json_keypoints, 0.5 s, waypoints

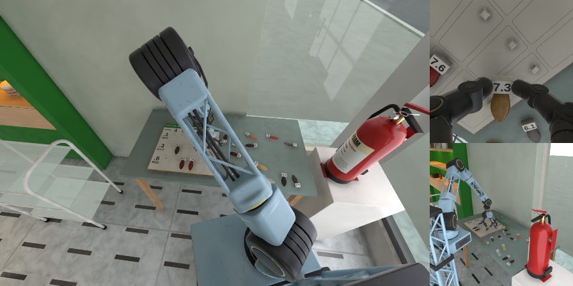R 641 98 76, -1 0 -100, 41 -91 0, 22, tips 0 -23 175, 30 95 176, 0 23 178, -30 96 176. Camera 14 186 916, 61 -14 -78, -23 -97 0
{"arm": {"points": [642.0, 98.1, 196.2, 632.5, 117.4, 76.3, 649.5, 79.1, 76.1], "thumb": [0.0, -22.6, 175.4], "index": [30.3, 94.8, 175.7], "middle": [0.0, 22.6, 177.7], "ring": [-30.3, 95.9, 175.8]}}

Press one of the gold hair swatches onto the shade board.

{"arm": {"points": [700.9, 154.3, 182.2, 704.9, 167.4, 62.2, 697.5, 140.7, 62.2], "thumb": [0.0, -8.3, 169.8], "index": [30.3, 94.4, 175.8], "middle": [0.0, -0.3, 168.9], "ring": [-30.3, 95.6, 175.9]}}
